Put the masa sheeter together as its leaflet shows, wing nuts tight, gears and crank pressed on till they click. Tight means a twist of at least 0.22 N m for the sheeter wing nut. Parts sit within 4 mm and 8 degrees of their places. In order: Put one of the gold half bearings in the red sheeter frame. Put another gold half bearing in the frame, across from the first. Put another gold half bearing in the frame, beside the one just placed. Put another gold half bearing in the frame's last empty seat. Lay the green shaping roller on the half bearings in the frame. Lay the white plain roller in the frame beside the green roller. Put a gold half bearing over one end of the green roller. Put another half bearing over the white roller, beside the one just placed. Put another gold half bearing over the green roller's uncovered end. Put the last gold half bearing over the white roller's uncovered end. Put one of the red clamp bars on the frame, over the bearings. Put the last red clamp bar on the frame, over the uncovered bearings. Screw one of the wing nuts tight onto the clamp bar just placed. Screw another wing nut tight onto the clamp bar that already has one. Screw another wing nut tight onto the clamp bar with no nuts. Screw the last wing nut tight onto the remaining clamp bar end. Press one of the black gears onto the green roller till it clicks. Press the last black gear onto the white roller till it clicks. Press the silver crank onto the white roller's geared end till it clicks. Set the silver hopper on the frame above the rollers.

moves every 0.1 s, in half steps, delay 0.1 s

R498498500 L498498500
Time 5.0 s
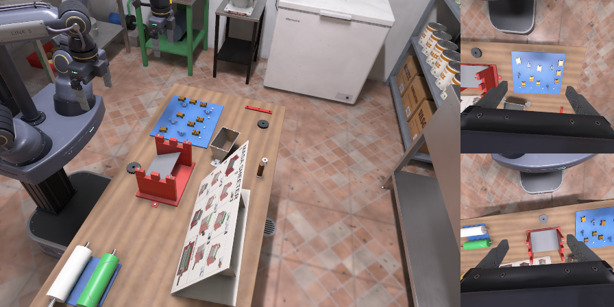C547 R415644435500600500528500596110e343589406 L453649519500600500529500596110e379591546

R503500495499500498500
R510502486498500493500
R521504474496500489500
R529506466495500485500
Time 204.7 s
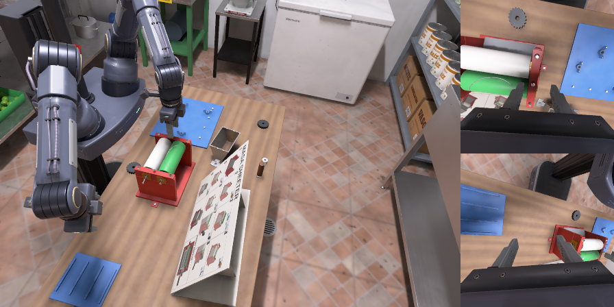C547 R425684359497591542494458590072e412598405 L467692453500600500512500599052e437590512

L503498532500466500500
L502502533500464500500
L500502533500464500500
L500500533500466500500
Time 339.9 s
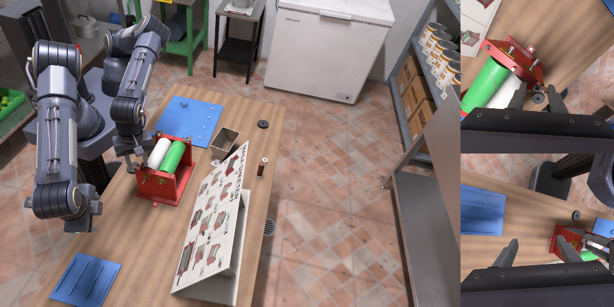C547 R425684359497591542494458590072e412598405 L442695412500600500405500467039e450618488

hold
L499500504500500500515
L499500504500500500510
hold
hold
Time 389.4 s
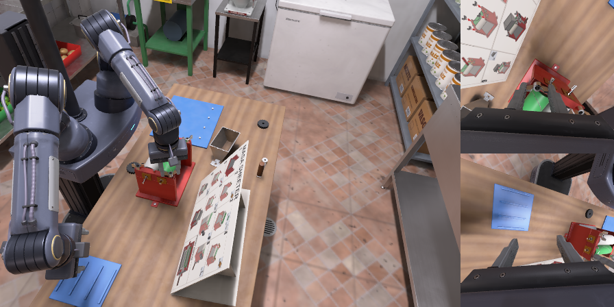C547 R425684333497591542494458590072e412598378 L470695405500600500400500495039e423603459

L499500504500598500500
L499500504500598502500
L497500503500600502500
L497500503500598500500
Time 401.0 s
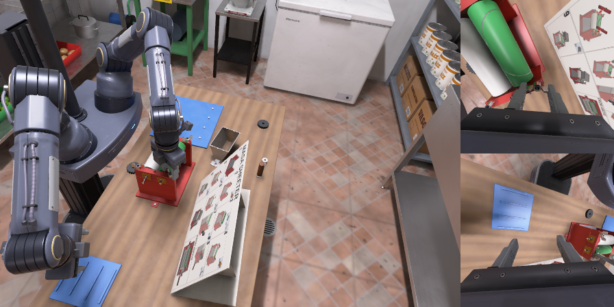C547 R425684333497591542494458590072e412598379 L470695405500600500562500422039e456608477

L499500504500564500500
L499500504500560500500
L499500504500558500500
L499500504500554500500
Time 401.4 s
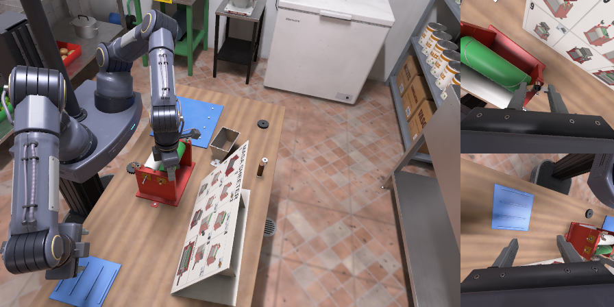C547 R425684333497591542494458590072e412598378 L470695405500600500519500402039e459610478

L499500504500552500500
L499500504500550500500
L499500504500546498500
L499500504500544498500
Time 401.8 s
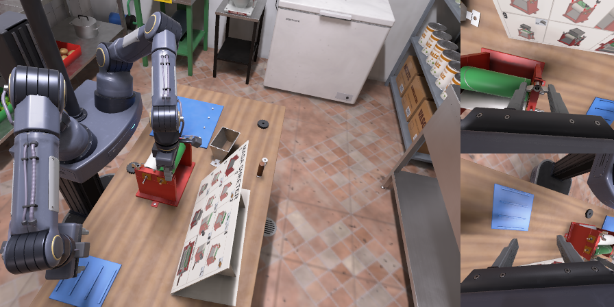C547 R425684333497591542494458590072e412598378 L470695405500600500481500402039e461611479

L499500504500542500500
L499500504500538500500
L499500504500536500500
L499500504500536500500
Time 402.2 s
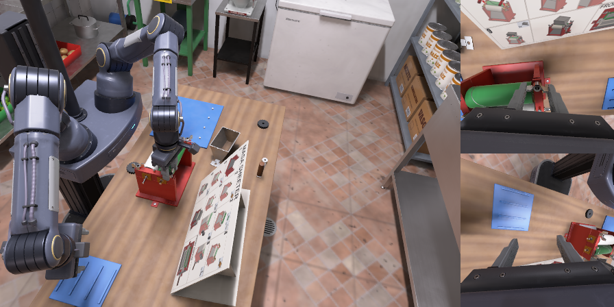C547 R425684333497591542494458590072e412598378 L470695405500600500453500412039e462613480

L499500504500534500500
L499500504500532500500
L499500504500532500500
L499500504500532500500
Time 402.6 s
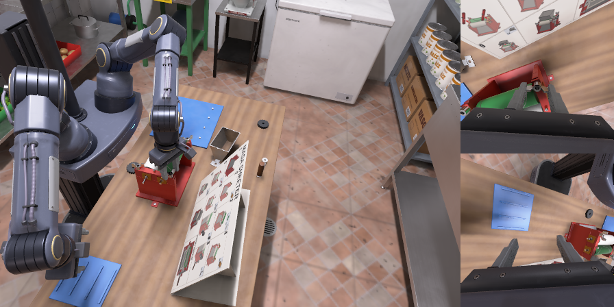C547 R425684333497591542494458590072e412598378 L470695405500600500432500427039e464614480

L499500504500532500500
L499500504500530500500
L499500504500530500500
L499500504500528500500
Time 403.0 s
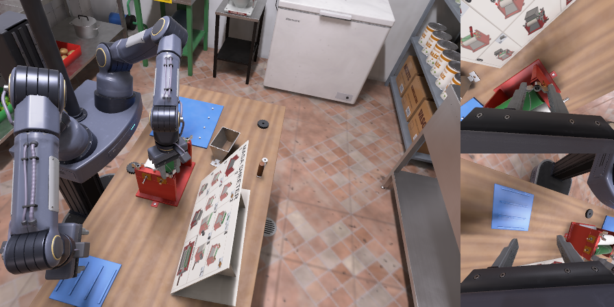C547 R425684333497591542494458590072e412598378 L470695405500600500417500445039e465615481

L499500504500518500500
hold
hold
L499500504500506500500
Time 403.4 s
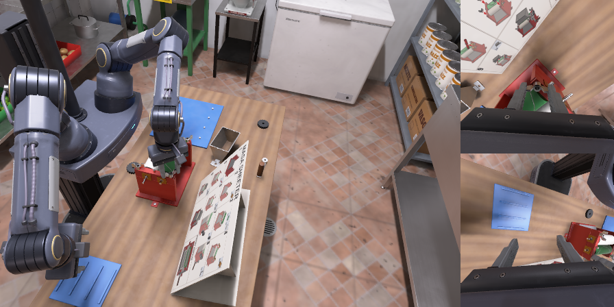C547 R425684333497591542494458590072e412598378 L470695405500600500411500454039e465616481

L499500504500510500500
L499500504500512500500
L499500504500512500500
L499500504500510500500
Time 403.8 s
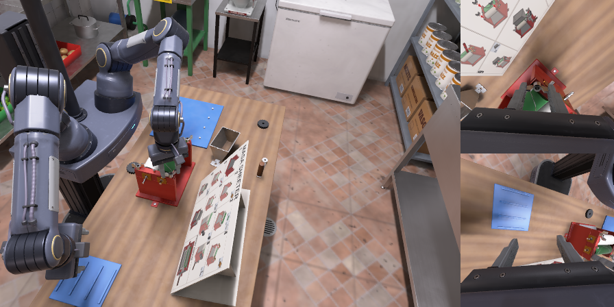C547 R425684333497591542494458590072e412598378 L470695405500600500408500461039e466616481

L499500504500510500500
L499500504500512500500
L499500504500512500500
L499500504500512500500
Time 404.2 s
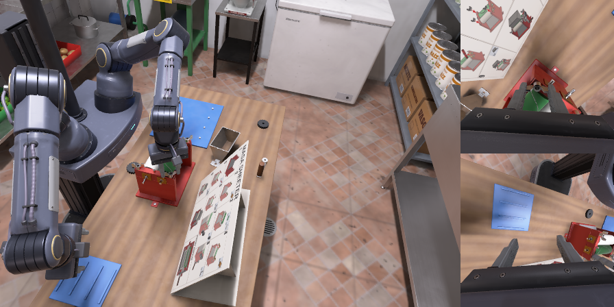C547 R425684333497591542494458590072e412598378 L470695405500600500405500469039e466616481

L499500504500512500500
L499500504500512500500
L499500504500512500500
hold
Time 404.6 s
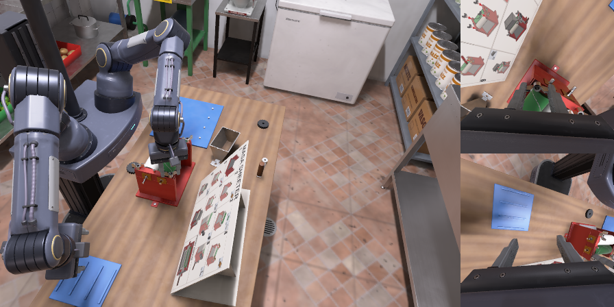C547 R425684333497591542494458590072e412598378 L470695405500600500403500476039e466617481

L499500504500504500500
hold
hold
L499500504500502500514
L499500504500502500513
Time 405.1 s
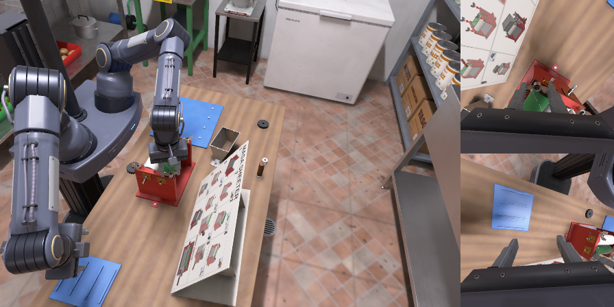C547 R425684333497591542494458590072e412598378 L470695405500600500402500478039e466617481

hold
hold
hold
hold
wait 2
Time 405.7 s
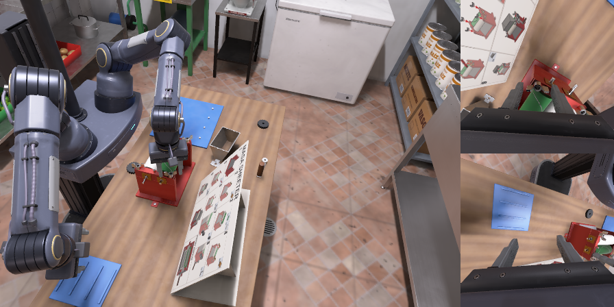C547 R425684333497591542494458590072e412598378 L470695405500600500402500479052e466617481

R502498507498500500505 L498486501500496500500
R506498510498502500500 L497474503500492500500
R509496514498502501500 L498464508500488498500
R512496517496504501500 L501462513500482498500
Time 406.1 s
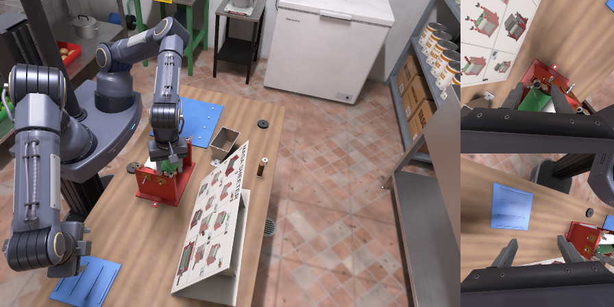C547 R427684334497591541495459591077e412597380 L469691405500600500403500474052e465615482

R514496520494504501497 L503466523500474500500
R516496520494504501500 L504476534500468500500
R517496523494504501500 L506486543500466500500
R517496523494506501500 L508492545500464500500
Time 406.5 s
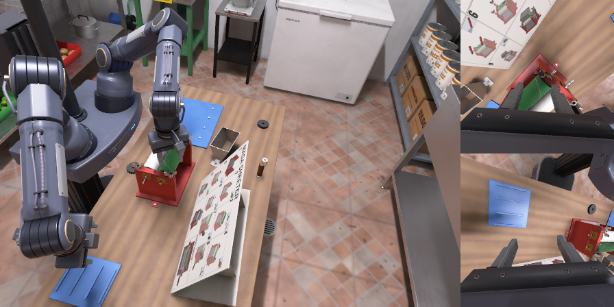C547 R430683338498593537498463593074e411594384 L471686411500600500411500454052e464609488

R515496522494506501500 L507494547500464500500
R516496520494504499500 L507492549500464500500
R517496523494504499500 L507492549500464500500
R517496523496504501500 L507494547500466500500
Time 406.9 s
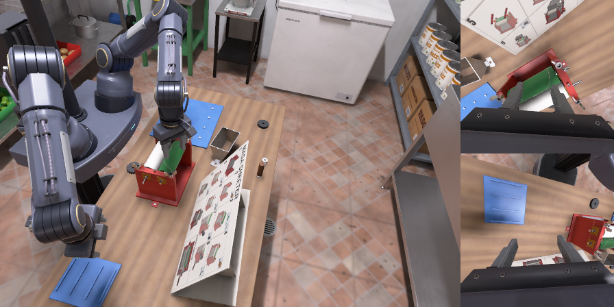C547 R434683343500594533502467594074e410591389 L472684421500600500428500431052e463604496

R515496522496504501500 L507494547500466500500
R516496520494504501500 L509494547500464500500
R515496522494504501500 L507492547500464500500
R518496521494504501500e505494522 L507494549500466500500
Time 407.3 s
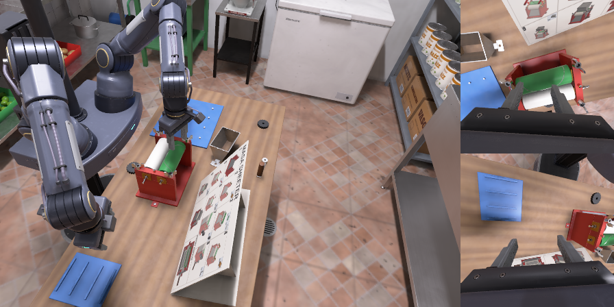C547 R438682347500596529505471596074e409588392 L474683431500600500449500414052e461599504

R518496521494506501500 L507494549500466500500
R518496521494506501500 L507494549500464500500
R515496522494504501500 L507494549500464500500
R515496522494504501500 L505494547500464500508
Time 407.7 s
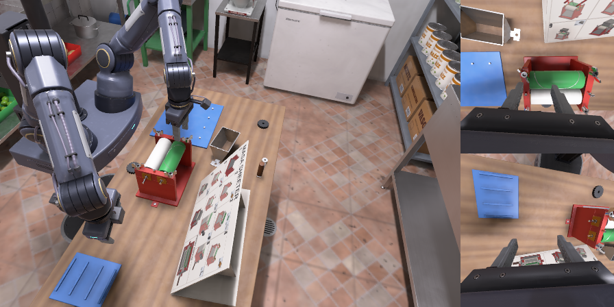C547 R442682351500597525509475597074e409587397 L476682441500600500473500404052e458595512

R515496522496504501500 L507494547500466500500
R516496520496504501500 L507496547500466500500
R516496520494504501500 L508498545500466500500
R515496522494504501500 L509498547500464500500
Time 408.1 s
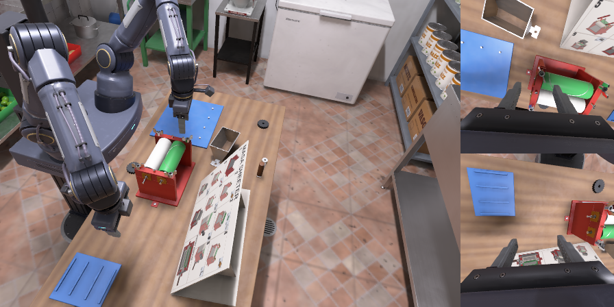C547 R445682355500598521512479597074e409585401 L478682451500600500499500400060e454592519

R515494522494504501500 L509498547500464500500
R516494520494506501500 L509498547500464500500
R516496520494506499500 L508498545500466500500
R516498520494504501500 L505500547500464500500
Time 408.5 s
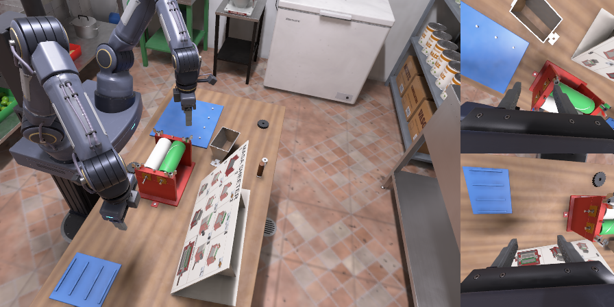C547 R449681359501599516516484597074e408584405 L480682461500600500526500403060e449589525

R516498520496504501500e511498523 L507500547500464500500
R518496521496504501500 L510498546500466500500
R516496520494504501500 L508498545502466500500
R515496522494504501500 L505498547502464500500
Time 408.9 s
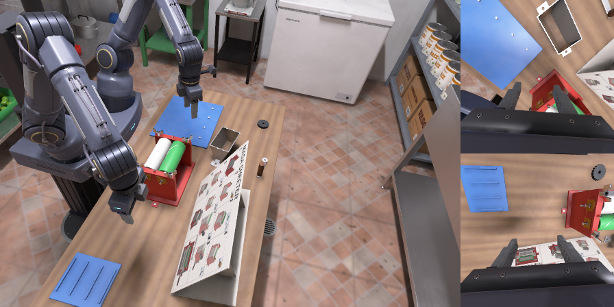C547 R453680364501599512519488597074e409583409 L482682471500600500550500413060e445587530

R515496522494504501500 L507498549500464500500
R514498520494504501500 L507498547500466500500
R516498520494504501500 L510498546500464498500
R516496520494506501500 L508498545500464498500
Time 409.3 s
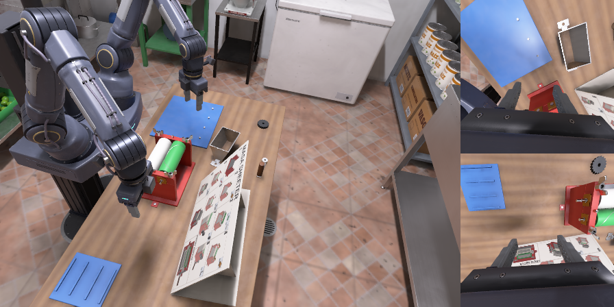C547 R457680368500600508522493597074e410583414 L484681481501600500572500430060e440585534

R516496520 L507498547500466500500
R516496520496504499500 L507498547500466500500
R518496521494504501500 L507500547500464500500
R516496520494504501500 L506500545500466500500
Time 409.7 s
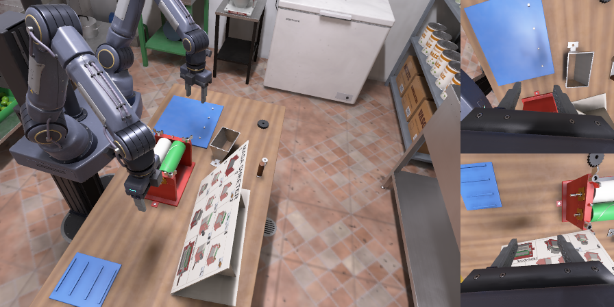C547 R461680372500600504525497597074e411583418 L486681491501600500588500452060e436584538

R512496517496504501500 L505500538500470500500
R509496513496504499500 L505498532500476500500
R508498510 L503498523500482500500
R504498507498502500500 L501498515502488500500
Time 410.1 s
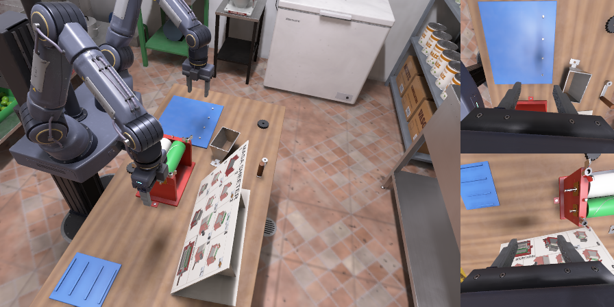C547 R463679376500600501528499596074e412583422 L487681498500600500595500469060e433583540

L500500508
L499500504500498500500
hold
hold
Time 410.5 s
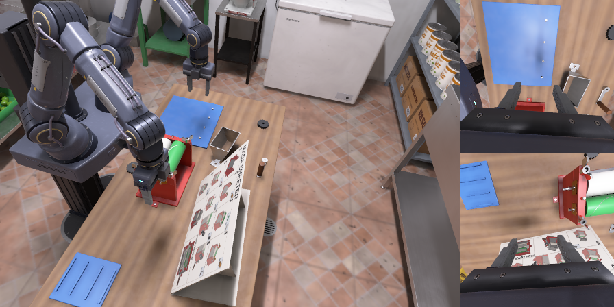C547 R464679376500600500529500596074e412584422 L487682499500600500596500472060e433583540

L498498500
hold
L499498498
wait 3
B500501503
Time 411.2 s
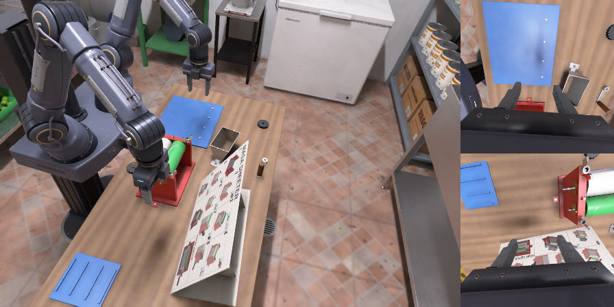C547 R464679376500600500529500596074e412584422 L487682499500600500596500472060e433583540

B501505512
B502511524
B504517536
L499500504 B504522548
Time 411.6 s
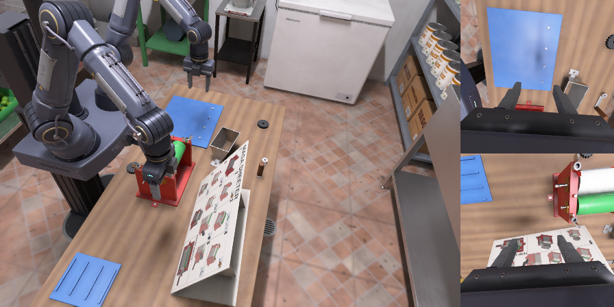C547 R472679385500600500522500598074e417584429 L487681509500600500598500478060e431583548

B505527558
B505530565
B505532570
B505535577
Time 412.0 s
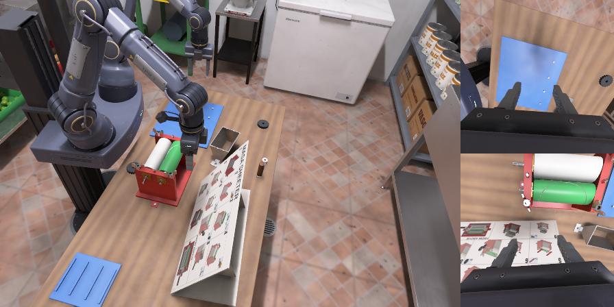C547 R493679417500600500503500600074e431584449 L484682542500600500600500497060e421583569

B506535576
B506536576
B505533571
B505530566
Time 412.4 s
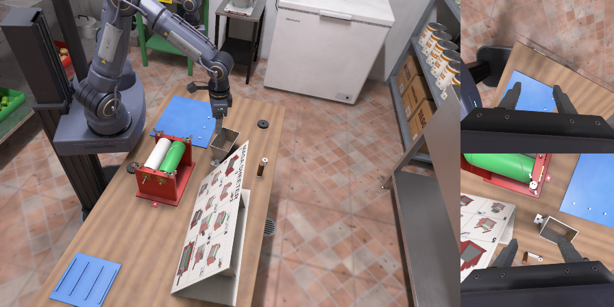C547 R508679459500600500481500598074e441584476 L472682579500600500598500519060e405583590

B505528561
R499500498 B504523551
B503518538
B502512527
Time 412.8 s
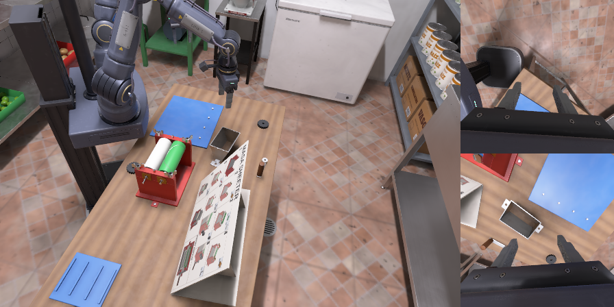C547 R513679490500600500466500594074e444584496 L459682602500600500594500535060e391583603

B501506514
hold
hold
hold
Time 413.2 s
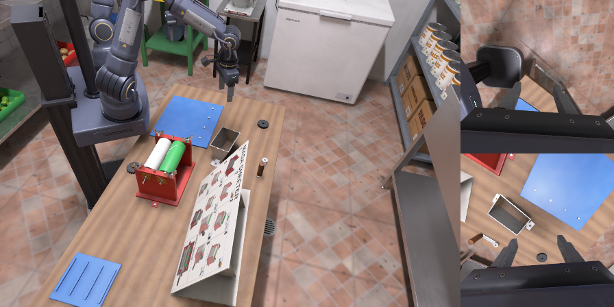C547 R514679494500600500463500593074e444584499 L457682605500600500593500537060e389583605

hold
R500500500500500500495
R508504502
R517510506500502500500
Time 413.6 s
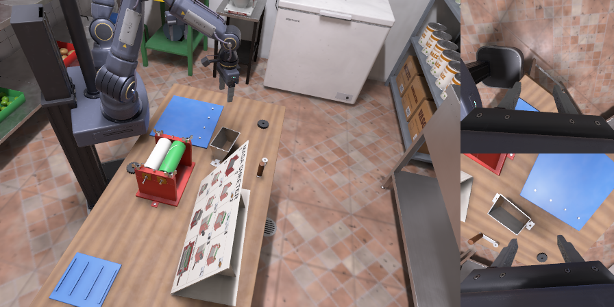C547 R515679494500600500464500593069e445584499 L457682605500600500593500537060e389583605

R528518511500504500500
R538524515500506500500
R545530519500506500500
R548532522500506498500
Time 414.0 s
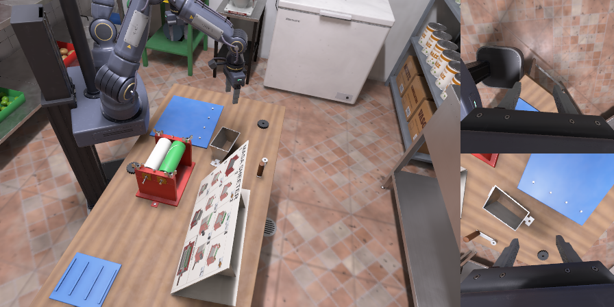C547 R523685497500600500467500594069e453589504 L457682605500600500593500537060e389583604

R552532523500508498500
R550530522500508500500
R550530522500506500500
R553532521500506498500e546550521
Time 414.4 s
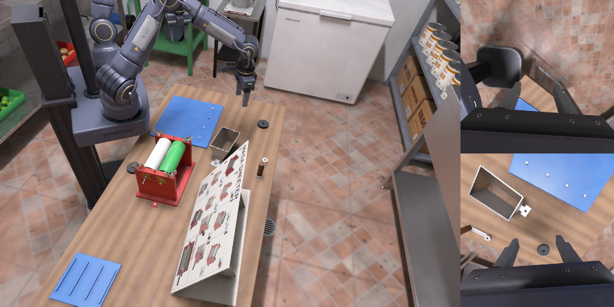C547 R534692503500600499472500596069e464598508 L457682605500600500593500537060e389583604

R553532521502506499500e547552519
R553532521500506498500
R553532521500506498500
R550534522500508500500
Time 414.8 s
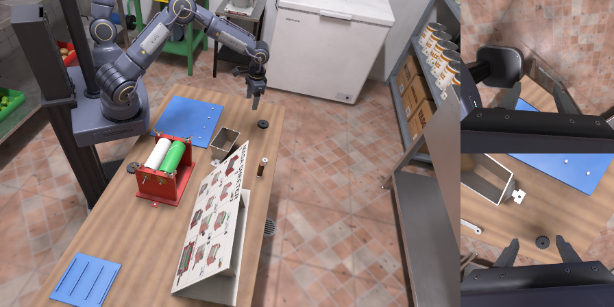C547 R546699508500600500477500597069e473610512 L457682605500600500593500537060e389583604

R547536517500508500500
R543540517
R538546515502502499500
R532552514
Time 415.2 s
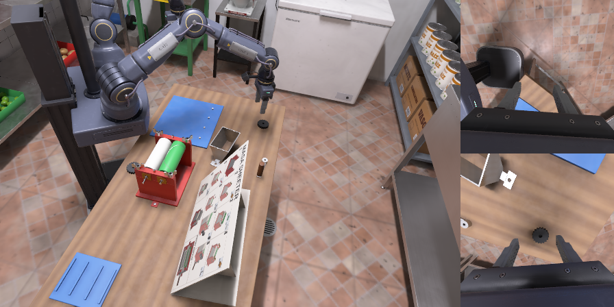C547 R555708512499600500480500598069e482622512 L457682605500600500593500537060e388583604

R528554511
R524558510
R519560509
R513558507
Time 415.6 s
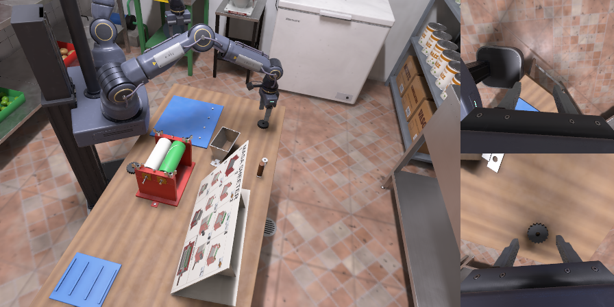C547 R561721514499600500481500598069e488634511 L457682605500600500593500537060e388583604

R507552504
R504544501
R500532500
R498520500e502520507
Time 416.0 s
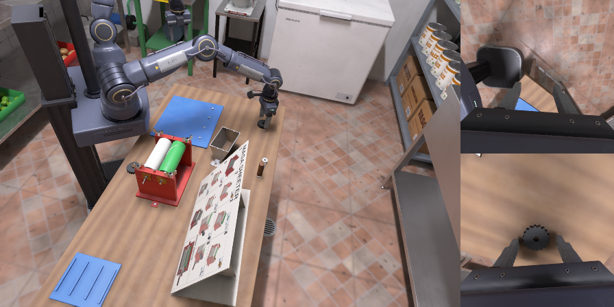C547 R562731515500600500480500598069e491641511 L457682605500600500593500537060e388583604

R499508498
hold
hold
R496498499
hold
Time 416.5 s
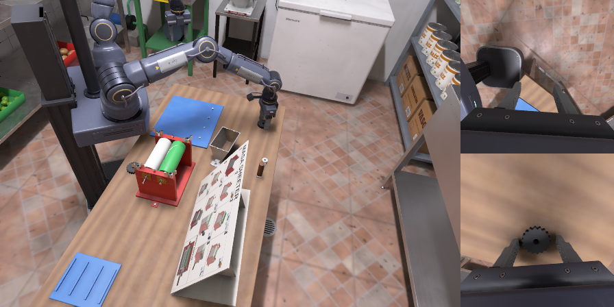C547 R562732515500600500481500598069e490642512 L457682605500600500593500537060e389583604

hold
R499502498500500500496
R497506495500500500493
R497508495
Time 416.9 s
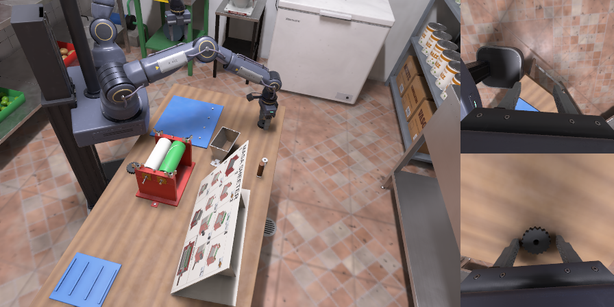C547 R562733515500600500480500598069e490642512 L457682605500600500593500537060e389583604

R499506498
R498502500
hold
hold
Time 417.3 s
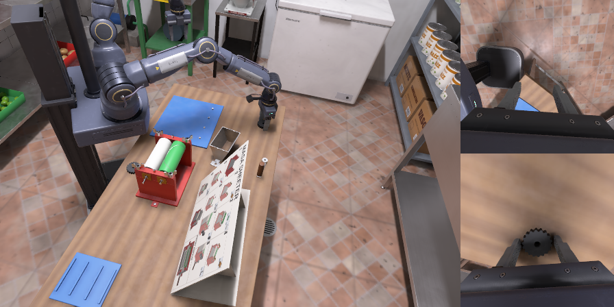C547 R562734515500600500480500598062e491643512 L457682605500600500593500537060e389583604

R498498500500500500480
hold
hold
hold
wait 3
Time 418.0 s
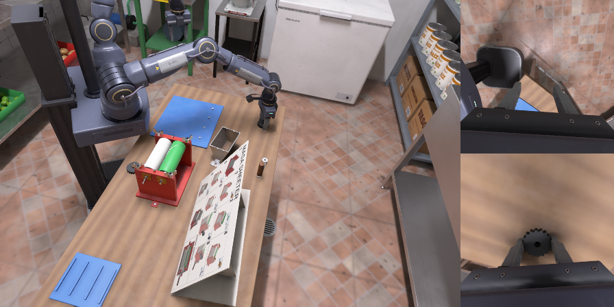C547 R562734514500600500480500598049e491643512 L457682605500600500593500537060e389583604

R499498498500500500492
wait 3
R498498500500500498490
hold
R498492500
R498482500
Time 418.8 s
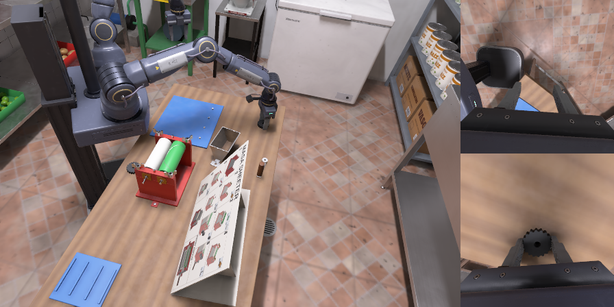C547 R562734514500600500480500598049e490642512 L457682605500600500593500537060e389583604

R496468499
R494456499
R489446495
R481442491
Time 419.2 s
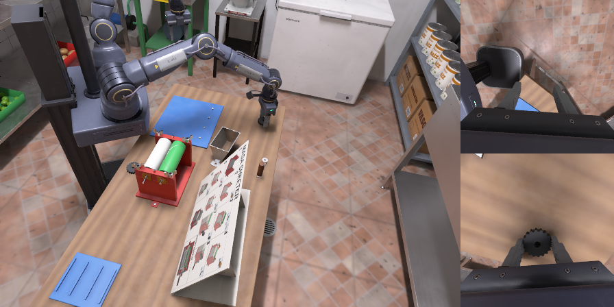C547 R561727514501600500480500598049e488635512 L457682605500600500593500537060e389583604

R478440491
R476436490
R472438487
R470444487
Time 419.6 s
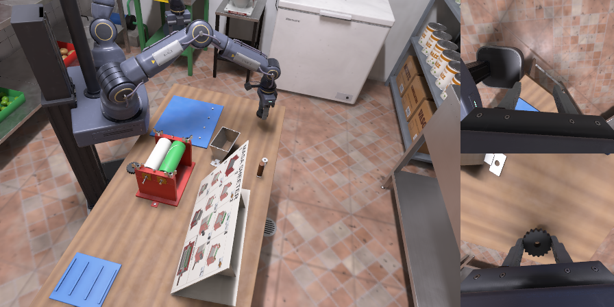C547 R557714512501600501480500598049e483623512 L457682605500600500593500537060e389583604

R464448485500498502500e470456505
R457454483498496501500
R449460480498494500500
R446462477500492500500
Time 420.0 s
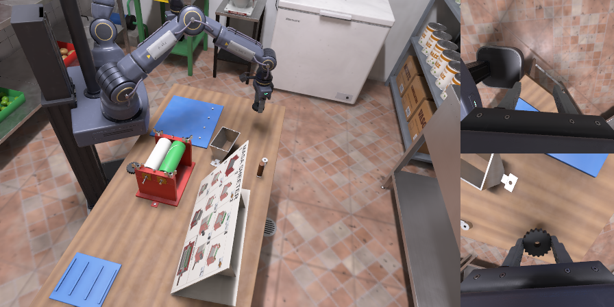C547 R549703509500600500478500598049e475612512 L457682605500600500593500537060e389583604

R446464477500494502500
R448466477500494502500
R446466477500494500500
R446464475500492500500
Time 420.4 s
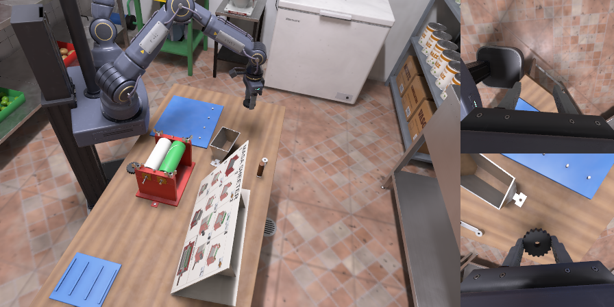C547 R538696504500600500474500596049e466600509 L457682605500600500593500537060e389583604

R446464477500492500500e456460487
R446462477500494502500
R447464479500494502500
R448466477500494500500
